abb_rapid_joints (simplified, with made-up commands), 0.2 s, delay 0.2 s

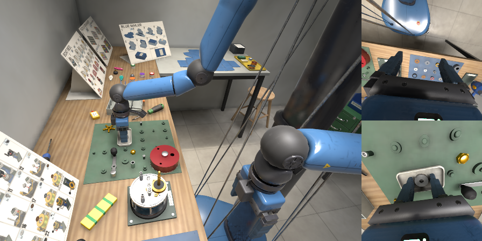R joints 12 9 67 0 -76 -12, 466 -295 18, 0 0 -100, -1 100 0, 42. L joints -10 -47 141 0 -94 10, 159 202 192, 0 0 -100, 0 100 0, 94. Torso joints 845. Base. Camera 407 399 645, -22 -76 -61, -97 21 9
T_ROB_R: MoveAbsJ [11.6,9.3,66.6,-0.1,-75.9,-11.9], v10, fine, tool0;
T_ROB_R: g_MoveTo 41.9;
T_ROB_L: MoveAbsJ [-10.0,-46.8,140.7,0.0,-93.9,10.0], v10, fine, tool0;
T_ROB_L: g_MoveTo 94.0;
Set_torso [845.1];
Set_base [0.0,0.0,0.0];

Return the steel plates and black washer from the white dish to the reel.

T_ROB_R: MoveAbsJ [11.6,9.2,66.7,-0.1,-75.8,-12.0], v10, fine, tool0;
T_ROB_R: g_MoveTo 30.9;
Set_base [-0.1,0.0,0.0];
